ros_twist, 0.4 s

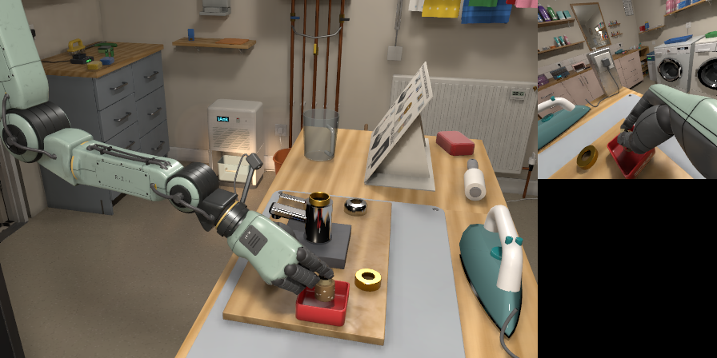R 656 -252 102, 73 22 -65, 29 -96 0, 0, tips 19 39 149, 23 61 150, 9 54 76, -13 52 67. Base. Camera 521 -963 607, 6 91 -42, 100 -6 0

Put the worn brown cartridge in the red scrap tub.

twist: {linear: {x: 0.002, y: 0.002, z: -0.057}, angular: {x: 0.00, y: 0.00, z: 0.00}}
gripper: {position: 0.001}
thumb: {thumb_x: 0.000, thumb_y: 0.000, thumb_z: 0.000}
index: {index_x: 0.000, index_y: 0.000, index_z: 0.000}
middle: {middle_x: 0.000, middle_y: 0.000, middle_z: 0.000}
ring: {ring_x: 0.000, ring_y: 0.000, ring_z: 0.000}
cmd_vel: {linear: {x: 0.000, y: 0.000}, angular: {z: 0.000}}
